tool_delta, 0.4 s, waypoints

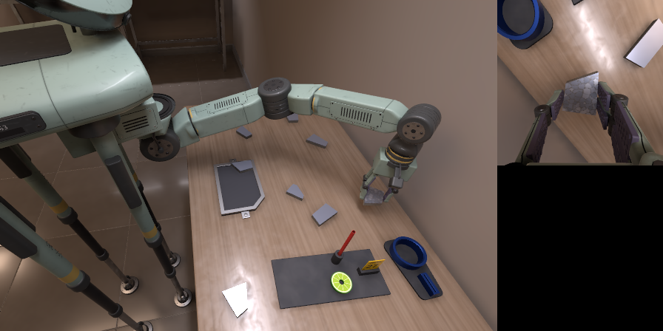R 375 574 445, 0 100 0, -94 0 33, 51. Base. Camera 650, 2 72 69, 100 -2 0

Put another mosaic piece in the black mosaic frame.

R500500500500500500497 B492524500
